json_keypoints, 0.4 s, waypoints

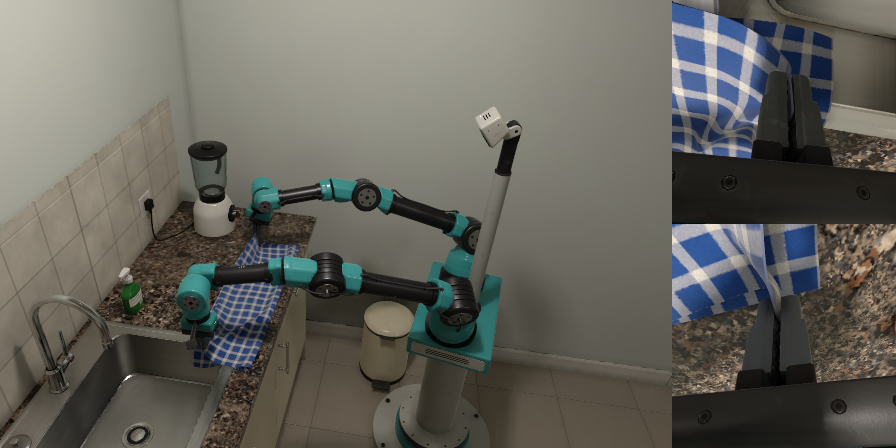R 826 60 983, 16 2 -99, 97 18 16, 2. L 704 649 977, -5 -1 -100, 98 18 -6, 2. Camera 13 1561 2135, 26 -80 -55, -94 -34 5
{"right": {"points": [807.1, 56.8, 1101.4, 815.5, 57.5, 981.2, 836.8, 61.5, 984.7]}, "left": {"points": [710.3, 650.5, 1097.2, 714.7, 651.1, 976.8, 693.0, 647.0, 978.0]}}

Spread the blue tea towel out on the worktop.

{"right": {"points": [802.3, 55.3, 1109.5, 810.1, 56.1, 989.3, 829.5, 59.8, 992.3]}, "left": {"points": [706.9, 649.1, 1100.8, 710.1, 649.6, 980.4, 690.4, 645.9, 981.5]}}
